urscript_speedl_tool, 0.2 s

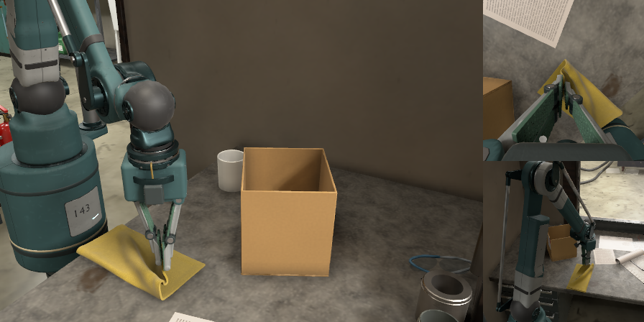R -156 552 722, 0 100 0, -100 0 -8, 3. Camera 622, 0 44 90, 100 0 0

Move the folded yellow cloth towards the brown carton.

speedl(in_tool([-0.065, -0.057, -0.080, -0.01, -0.01, -0.35]), a=5)
rq_move(255)
